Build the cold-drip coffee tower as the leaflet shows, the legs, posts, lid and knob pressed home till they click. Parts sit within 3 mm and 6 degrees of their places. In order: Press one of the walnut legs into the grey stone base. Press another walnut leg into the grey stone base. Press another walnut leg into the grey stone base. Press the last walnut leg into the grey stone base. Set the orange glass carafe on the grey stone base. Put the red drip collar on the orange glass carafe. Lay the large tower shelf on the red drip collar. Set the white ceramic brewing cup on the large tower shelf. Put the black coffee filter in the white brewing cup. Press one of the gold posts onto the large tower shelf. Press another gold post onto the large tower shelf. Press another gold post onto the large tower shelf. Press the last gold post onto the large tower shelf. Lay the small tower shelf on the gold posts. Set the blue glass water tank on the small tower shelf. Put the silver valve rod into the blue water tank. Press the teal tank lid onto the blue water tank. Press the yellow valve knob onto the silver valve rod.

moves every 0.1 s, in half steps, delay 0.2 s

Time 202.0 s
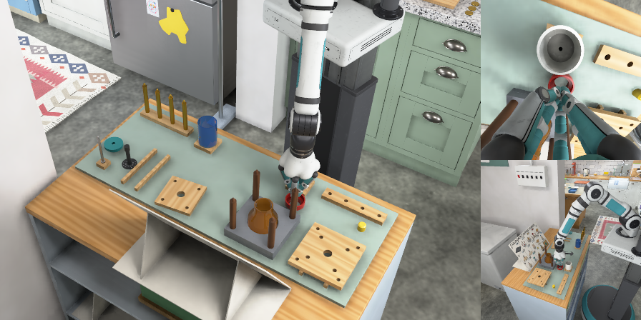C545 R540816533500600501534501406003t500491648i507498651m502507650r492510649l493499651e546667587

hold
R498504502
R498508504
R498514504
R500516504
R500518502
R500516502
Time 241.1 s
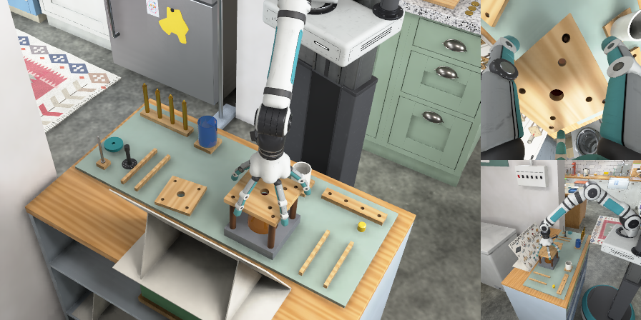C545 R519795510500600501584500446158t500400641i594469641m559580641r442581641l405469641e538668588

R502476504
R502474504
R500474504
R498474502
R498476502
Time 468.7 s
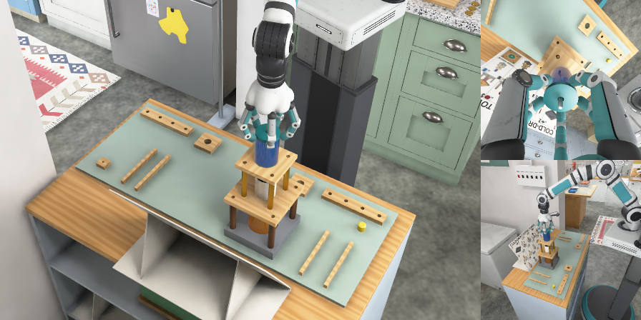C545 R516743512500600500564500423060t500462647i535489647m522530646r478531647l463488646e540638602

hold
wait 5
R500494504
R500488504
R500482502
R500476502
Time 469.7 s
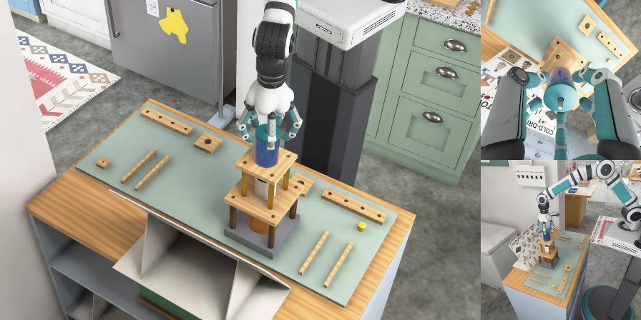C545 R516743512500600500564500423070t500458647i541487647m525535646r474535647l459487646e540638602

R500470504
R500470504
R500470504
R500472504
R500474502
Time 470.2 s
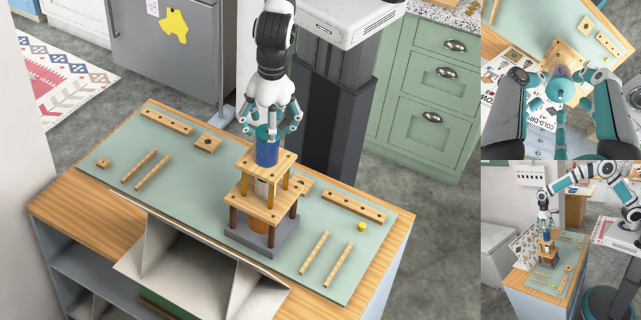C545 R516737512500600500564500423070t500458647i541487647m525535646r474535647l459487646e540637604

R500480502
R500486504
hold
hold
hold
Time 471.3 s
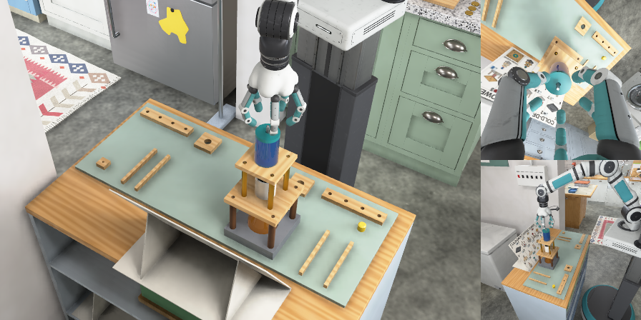C545 R519731512500600500561500421067t500460647i539487647m524533646r475534647l460487646e541635606

R586508505500516500500t500511500i489504500m493491500r507490500l511503500
R586514505500516500500t500505500i495502500m497496500r503495500l510503500
R588514505500514498500t500504500i495502500m497496500r503495500l504502500
R588512505500514498500i497501500m498497500r502497500l504502500
R586514503500514500500t500504498i494502498m497496498r504495498l503501498
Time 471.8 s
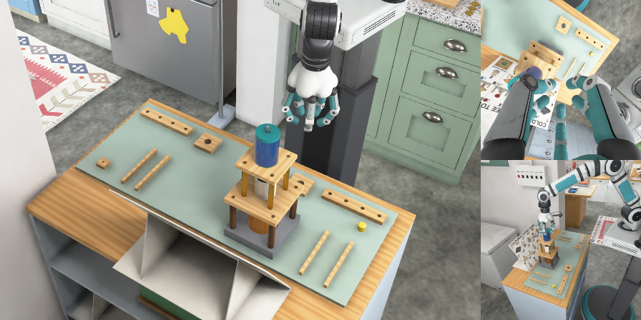C545 R541733512500600500550501413040t500473647i526492647m517523647r483523647l474491646e549633607

R584520503500514500500t500501500i498500500m499499500r501499500l501500500
R578532503500514498500m499499500l501500500
R572546504500514498500m500500501r500501501l500500501
R562560502500516500500
R550570501498516500500
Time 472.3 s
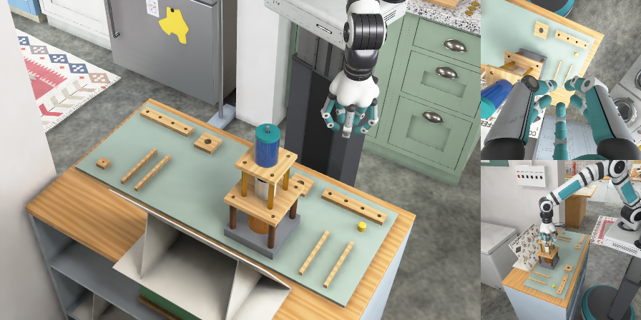C545 R564739513500600501538501407033t500476647i523492647m514520646r486520647l476492646e557634606

R536578502498516498500
R528582502498514498500
R524582503500514500500
R526578502500514500500
R524578503498514500500
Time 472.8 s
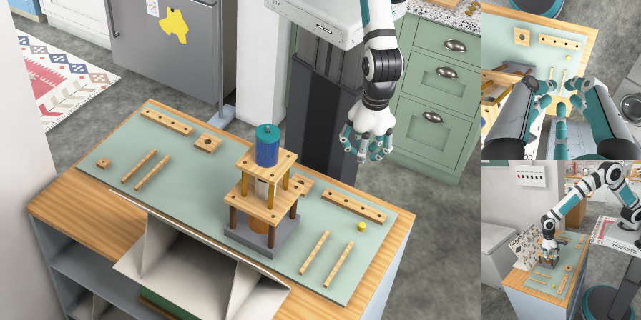C545 R575760512500600500524500403034t500475647i523492647m514520647r486520647l477492646e563640598

R522580505498516500500
R522582505498516498500
R520584505498516498500
R514586505500510500500
R508586504500504500500
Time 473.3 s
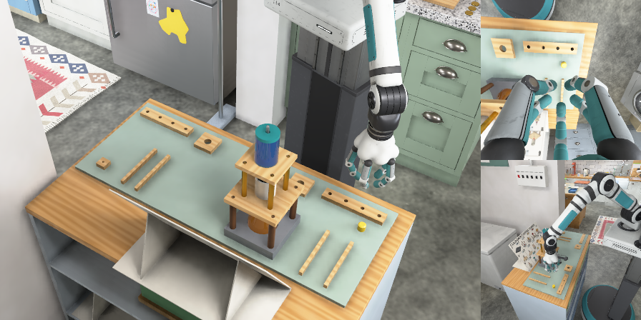C545 R582783513500600500509500400033t500475647i523492647m514520647r486520647l477492646e567651589

R504586504
R502584504
R500584506
R502580504
R502564504
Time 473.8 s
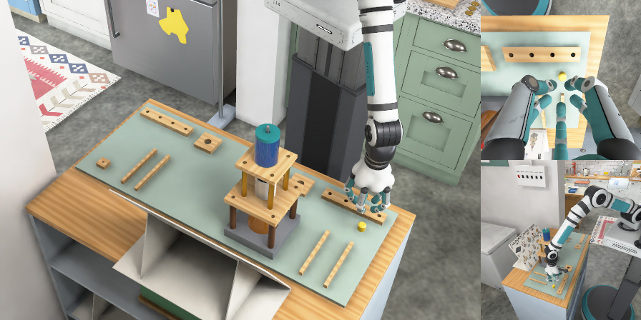C545 R583808513500600501506501400033t500475647i523492647m514520647r486520647l477492646e570667580

R500542502
R500520504
R500504504
hold
hold
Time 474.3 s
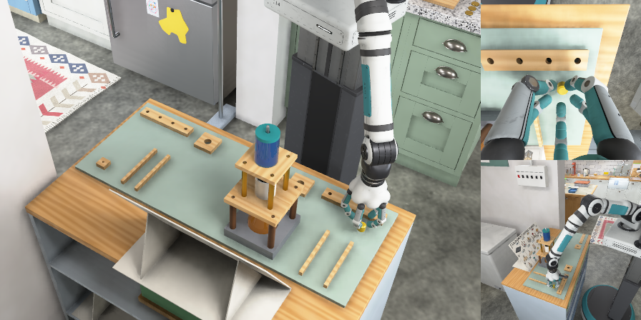C545 R584821513500600501506501400033t500475647i523492647m514520647r486520647l477492646e571678576

hold
R500502500
R502506498
R502510498
R502512498
R500516500
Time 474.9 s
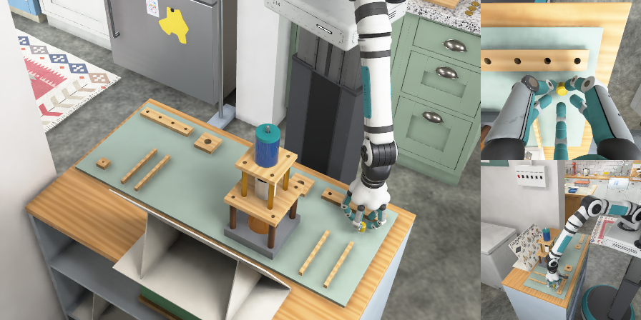C545 R584822512500600501506501400033t500475647i523492647m514520647r486520647l477492646e571679575

R500516500
R500516500
R500514504
R502512504
R502506502
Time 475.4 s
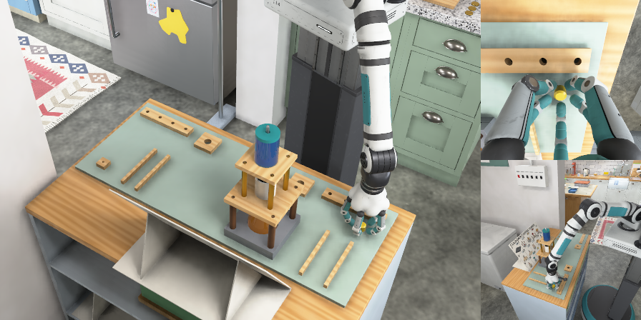C545 R584827512500600501506501400033t500475647i523492647m514520647r486520647l477492646e571683574

hold
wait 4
R500498504
R500498506r499499500
Rr499499499
hold
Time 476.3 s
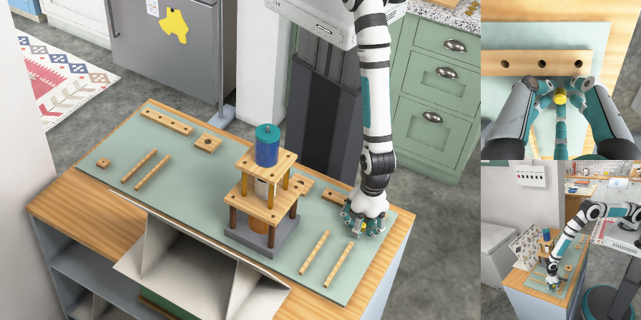C545 R584828512500600500506500400033t500475647i523492647m514520647r486520647l477492646e572685574

hold
Rt500504500i496502500m498497500r502498500l503501500
Rt500506500i495502500m497496500l504501500
Ri495502500m497496500r503497501l504501500
Rt500506499i494502499m497495499r503497500l505501500
Rt500506500i494502500m497495500r503496500l504502500
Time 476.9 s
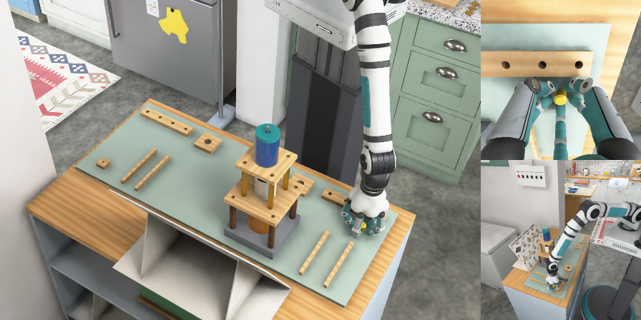C545 R584828512500600500506500400027t500480647i520494647m512517647r487518646l479493646e572685574

Rt500505500i495502500m497496500r503496500l505502500
Rt500499500i495502500m499500500r500499500l502501500
Rt500503497i495501497m497496497r503496497l505501497
Rt500507495i491503494m494492494r506492494l509503494
Rt500510495i488504492m492489493r508489493l512504493
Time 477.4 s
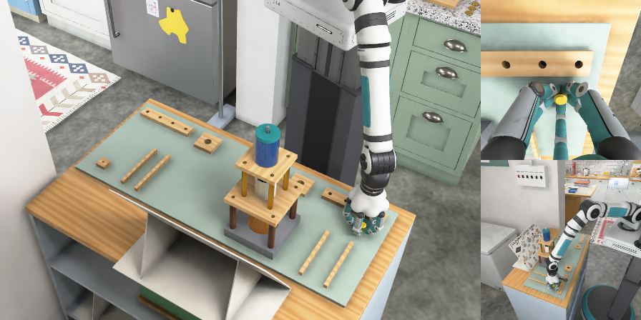C545 R584828512500600500506500400020t500483647i515495648m510514647r489516648l482494647e572685574

hold
Rt500508496
Rm493491494
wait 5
R500480502
R500458504
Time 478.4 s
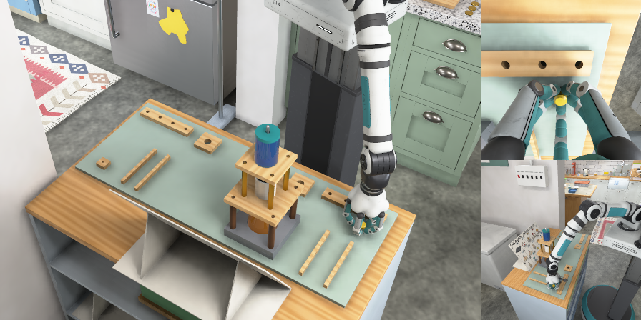C545 R584828512500600500506500400017t500485646i514496646m509513646r490515646l484494646e572685574

R500438504
R500428504
R498424502
R496426502
R494426502
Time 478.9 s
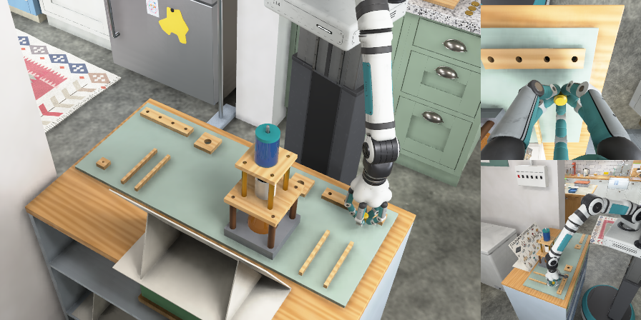C545 R584817512500600500506500400017t500485646i514496646m509513646r490515646l484494646e571675577

R494424502
R490422505500494500500r506489494
R488420505500490500500
R484422503500488500500
R482422501500488500500
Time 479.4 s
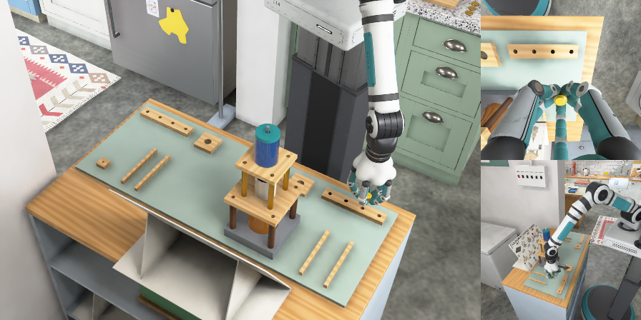C545 R583796512501600500508500400017t500485646i514496646m509513646r490515646l484494646e569661583

R482422501500488500500
R484424503502488502500
R484424505502488502500
R484424503500488500500
R484426505500488500500
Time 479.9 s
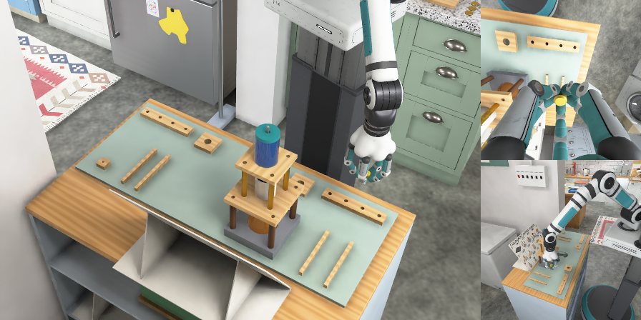C545 R578776512500600500519500402017t500485646i513496646m509513646r489514646l484494646e566649591

R482426507500488500500
R482426505500488500500
R482426503500490500500
R480428501500488500500
R474430502502488500500
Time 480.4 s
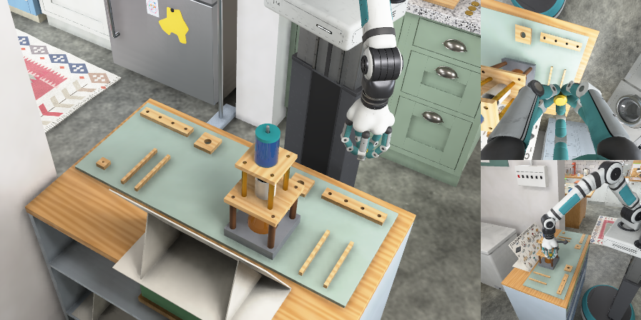C545 R573756513500600500530500405017t500485646i513496646m509513646r489514646l484494646e562639599

R464436502502488500500
R454444503500486500500
R442456507500488500500i489502494m494491494r507489493l510505494
R434466510500488502500
R428472508500488502500
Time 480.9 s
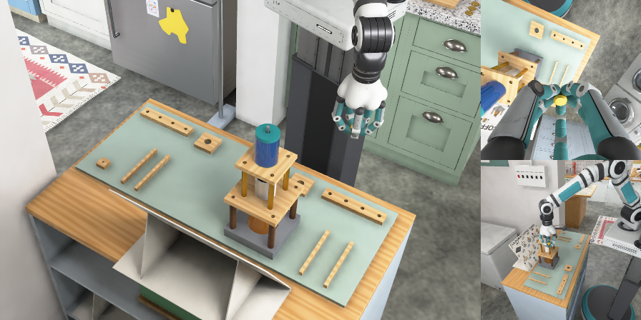C545 R565738512501600500541500409017t500485646i513496646m509513646r489514646l484494646e558634606

R426472504500490500500
R428472504500490500500
R430476504500488500500
R430476502500488500500
R428478502500488502500
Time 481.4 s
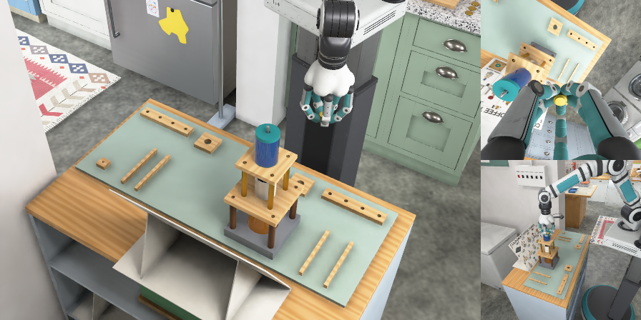C545 R546730513501600500551500414017t500485646i513495646m509512646r490514646l484495646e552632609

R428478502500488502500
R428480502500488500500
R428490502500490500500
R434502504500492502500
R458516504
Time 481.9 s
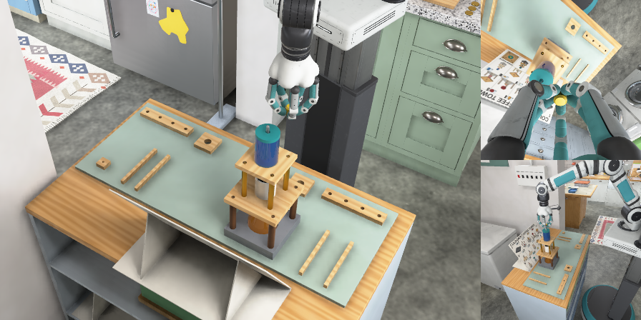C545 R526725512501600501560500420017t500485646i513495646m509512646r490514646l484495646e545633608

R484524505498498500500
R496520506
R498510504i490504493r506489493l511504494
R498508504
R500512504
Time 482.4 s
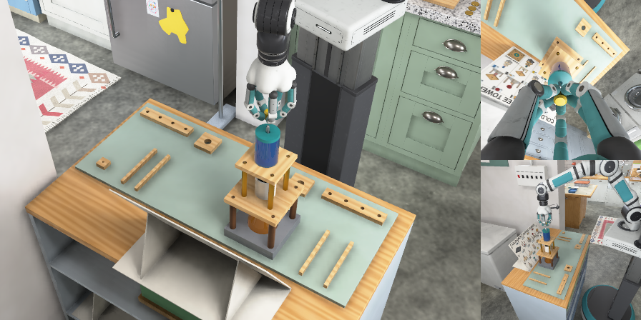C545 R516729512501600500564500423017t500485646i513495646m509512646r490514646l484495646e541635606

R500510504
R500504504
R500500504
hold
hold
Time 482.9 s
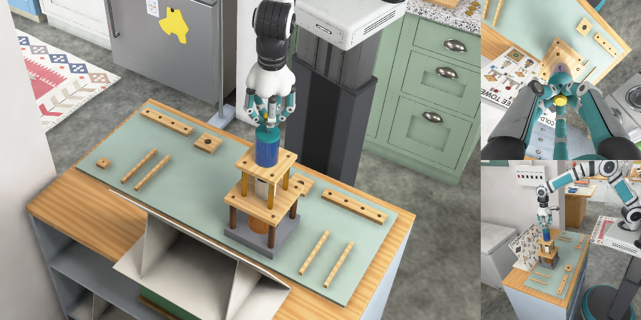C545 R516732512500600500564500423016t500485646i513495645m509512646r490514646l484494646e541635606

hold
Ri490503495m493493495r506489494
hold
R500498504
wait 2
R500500504
R502502504
R502504504
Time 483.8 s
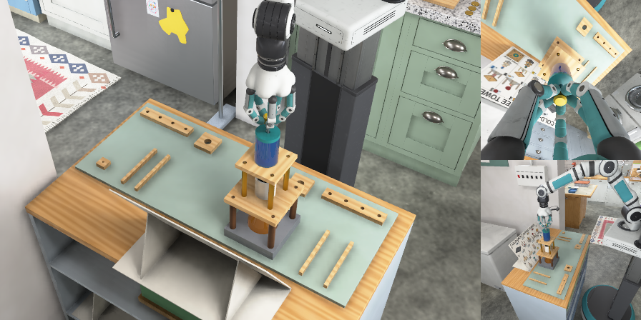C545 R516732512500600500564500423016t500485646i513495646m509513646r489514646l484494646e541635606

R500504504
R500504506
R500502506
R500500504
hold
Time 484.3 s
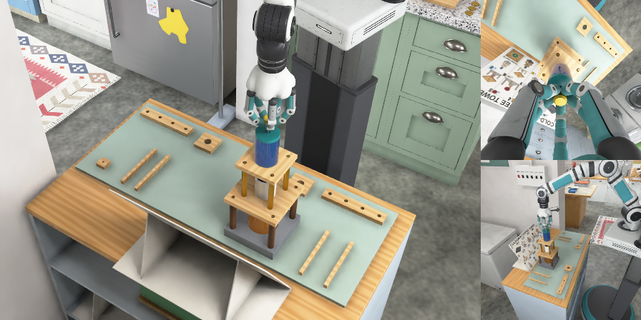C545 R516734512500600500564500423016t500485646i513495646m509513646r489514646l484494646e541636605

hold
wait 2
R500498504500500502500
R500498502t499508496i490502495m494492495l511506494
R500500502500500502500
R500500502502500504500
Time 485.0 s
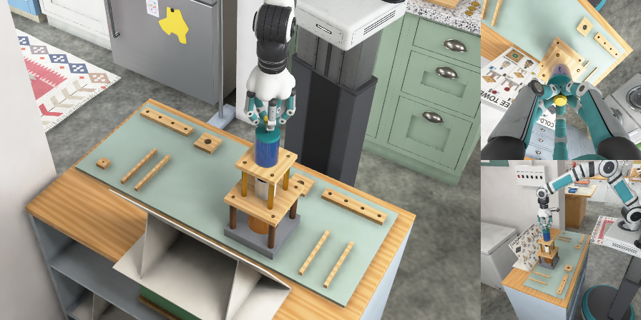C545 R516734512500600500564500423016t500485646i513495646m509513646r489514646l484494646e541636605

hold
R500498504500500502500
hold
R502500504
R502502504
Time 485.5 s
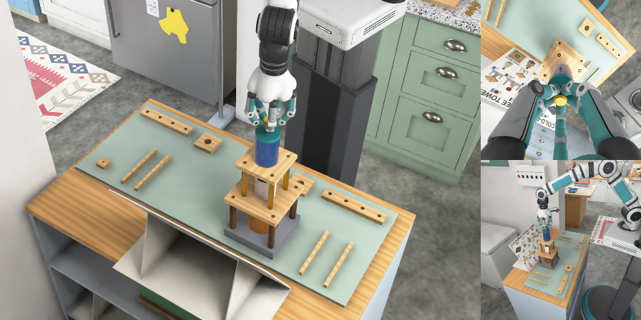C545 R516734512498600501563503423016t500485646i513495646m509512646r489514646l484494646e541636604

hold
R500502504
hold
R500500504
R500500504
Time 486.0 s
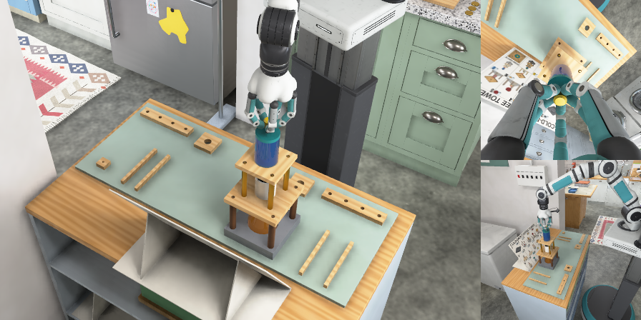C545 R516735512497600501563503423016t500485646i513495646m509512646r489514646l484494646e541636604

hold
hold
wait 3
Rt499512494i485505491m490488492r510485490l517507490
R500500504t499514492i482506489m489486490r511483488l519508488
R500502504t499514492m488486489
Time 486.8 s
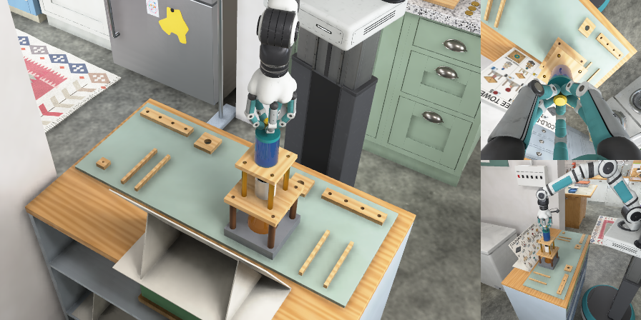C545 R516736512497600501563503423016t500485646i513495646m509512646r489514646l484494646e541636604

R500504504t499514492r511482488
R498504504t499513492m488485489r512482487l519507488
R498502504t499513492
R500502504t499513492
Rt499513492l519508488
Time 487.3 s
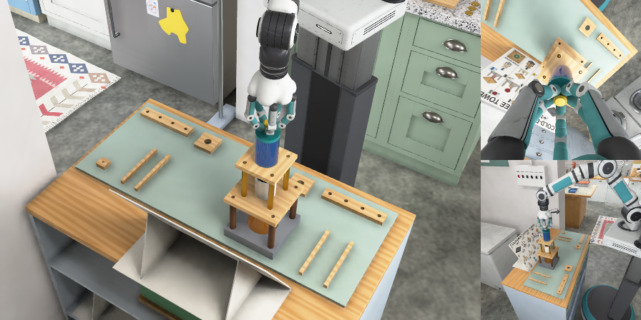C545 R516737512497600501563503423015t500486646i513496646m509512646r489514646l484494646e541637604

Rt499513492
Rt499513492
Rt499513492i483504489
Rt499513492l519508487
Rt499513492
Rt499513492
Rt499513492
R500502504t499513492
Rt499513493
R500504504t499513493
Rt499513493
R500506504t499513492l519509488
Rt498513492
Rt498513492
Rt498513493
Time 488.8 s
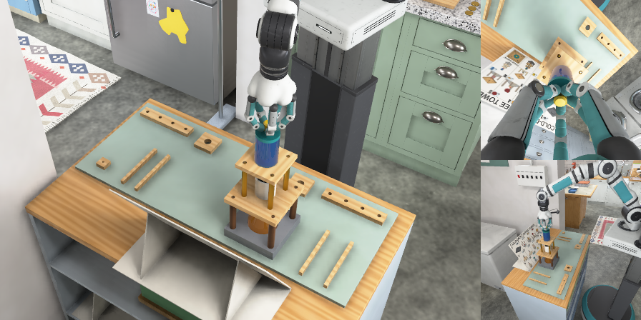C545 R516737512497600501563502423015t500486645i513496645m509512646r490514646l484495646e541637604

Rt498513493
Rt498513493
Rt498513492
Rt498513492
Rt498513492i484504490
Rt498513492
R500508504t498513492l519509487
Rt498513492i484503490
R500510504t498513493
Rt498513493l518509488
Rt498513493m488486489
Rt498513492
Rt498513492
Rt498513492
Rt498513493i484503491
Rt498513493
R500508506t498513493
R500504506t498513492r513482487
R500502504t498513492
R500498504t498513492
R500496504t498513492
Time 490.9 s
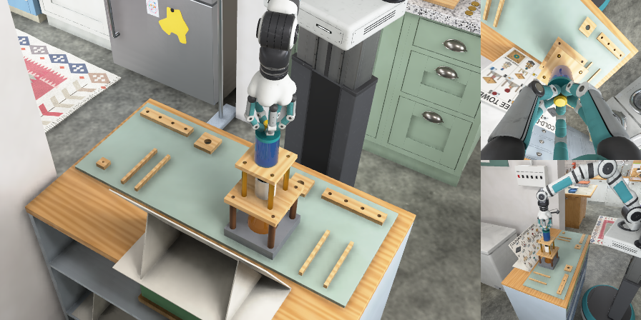C545 R516737512497600501563502423015t500486646i513496645m509512646r490514646l484495645e541637604

R500494504t498513492r512482487
R500490504t498513492l519509487
R500488504t498513492
R500490504t498513493l519508488
R500492504t498513492
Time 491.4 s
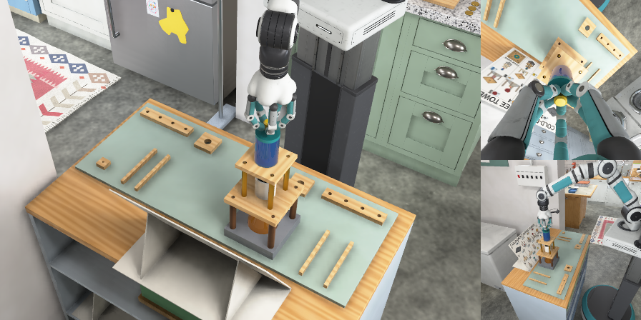C545 R516736512497600501563503423015t500486646i513496646m509512646r490514646l484495645e541637604

Rt498513493
Rt498513492r512481486l519508487
Rt498513492i484504491
Rt498513492
Rt498513492
Rt498513492
Rt498513492m487487489
Rt498513492
Rt498513492r511481487
R500500504t498513492
Rt498513492l519508488
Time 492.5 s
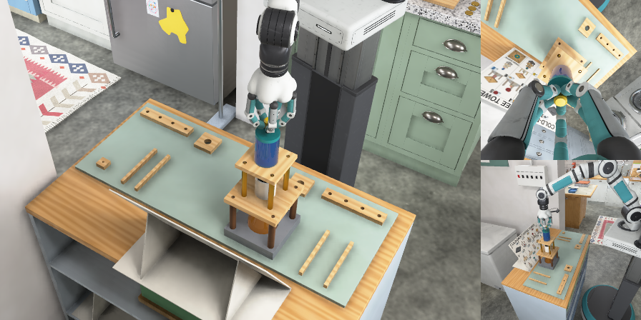C545 R516735512497600501563503423015t500486646i513496646m509512646r490514646l484495645e541636604

R500502502t498513492
R500504502t498513492r512482487
R500504502t498513492
R500504504t498513492l519508487
R500502504t498513492
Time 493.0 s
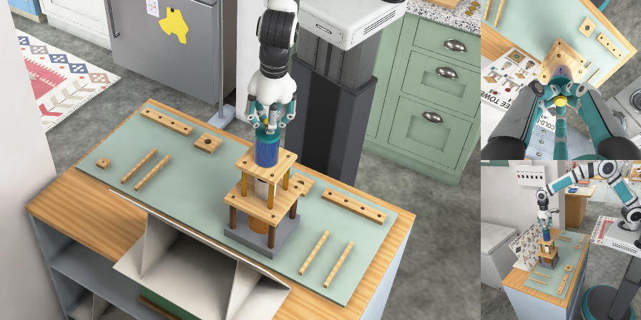C545 R516736512497600501563503423015t500486646i513496646m509512646r490514646l484495646e541637604

R500500504t498513492
R500500504t498513492
Rt498513492
Rt498513493l519508488
Rt498513493
Rt498513493
Rt498513492
Rt499510494i488503493m490490492r509486490l515507491
Rt500503498i496501498m497496498r503495497l505502497
Rt500499500i501500500m500501500r500501500l499500500
hold
Rt500499500m500501500r500500499
Ri501500500r500500499l500500499
Rt500497500i503499500m502502500r498502500l498499500
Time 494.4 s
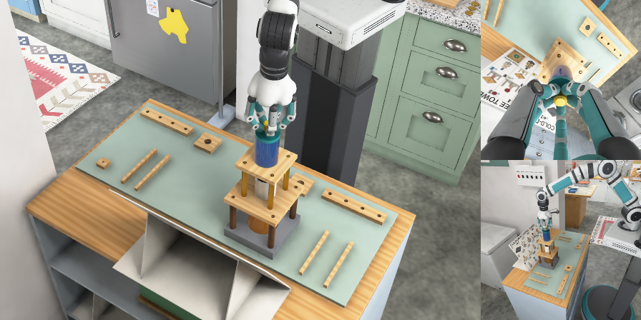C545 R516737512497600501563503423019t500484646i514496646m510514646r489516646l482494646e541637604

Rt500492500i509497500m504506500r495506500l493498500
Rt500489500i512496500m507510500r493509501l488496501
Rt500488501i513495501m507510501r493510501l487496501
Rt500488501i512496501m507510501r493510501l488496501
Rt500488500i511496500m507510500r493509500l489497500
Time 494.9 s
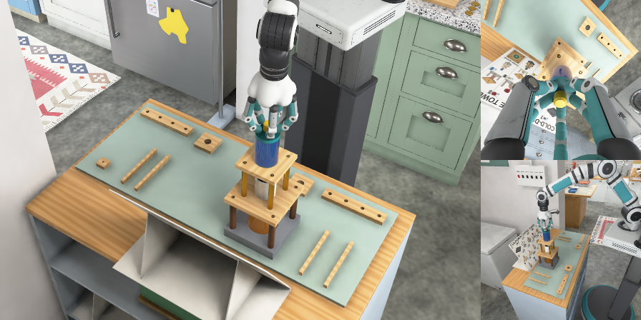C545 R516738512497600501563503423036t500475646i523493646m515520646r484522646l475491646e541637604

Rt500489500i511496500m507510500r493510500l489497500
Rt500492500i509497500r495507500
Rt500495500r497504500l496499500
Rr499500500
Rr500499500
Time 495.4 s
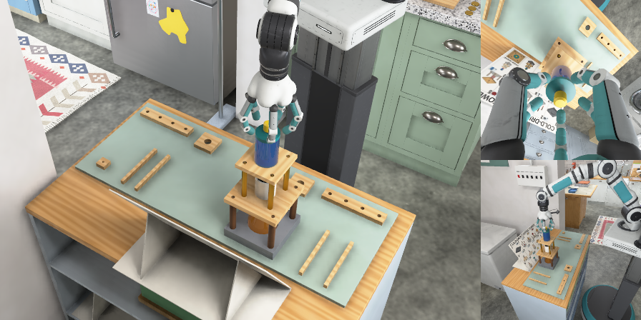C545 R516738512497600501563503423068t500459647i539487647m524534647r475535647l459487647e541637604

Rr501499500
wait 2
R500496504
R500490504
R500484504
R500478502
R500472502
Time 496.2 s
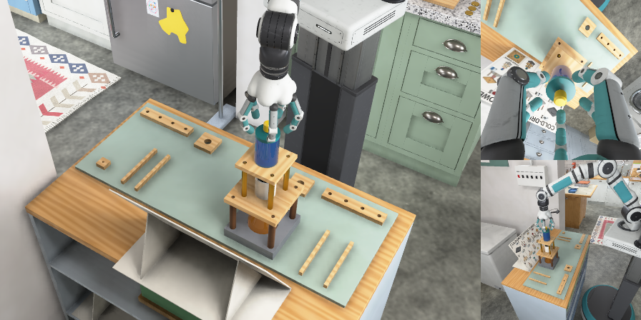C545 R516737512497600501563503423070t500457647i541487647m525534647r475535647l459487647e541637604

R500470504
R500470504
R498470504
R498472504
R500478504
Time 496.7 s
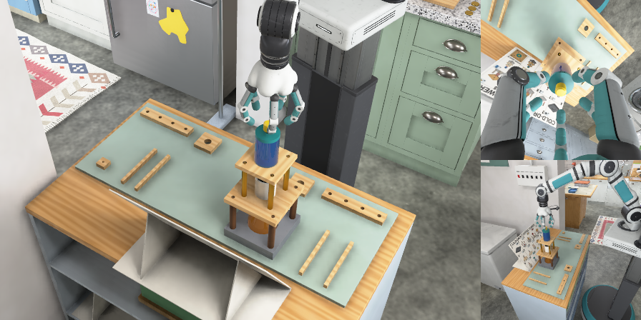C545 R516730512497600501563502423070t500457647i541487647m525534647r475535647l459487647e542635606

R500484502
R500490504
R500496504
hold
hold
